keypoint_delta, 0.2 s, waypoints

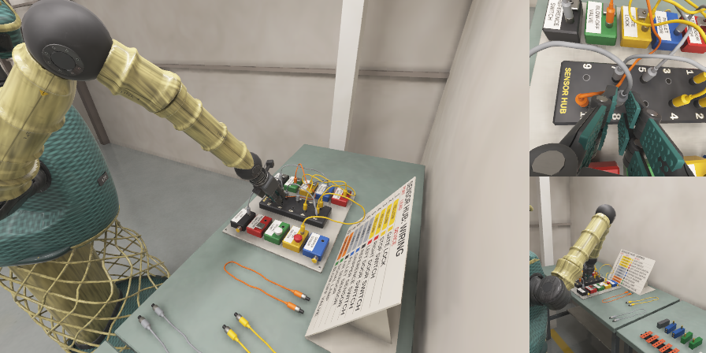R 22 557 757, 40 82 41, 71 1 -71, 14. Base. Camera 1510, -3 52 85, 100 5 0

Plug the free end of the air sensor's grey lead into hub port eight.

R500506499505500497496500506 B500500500
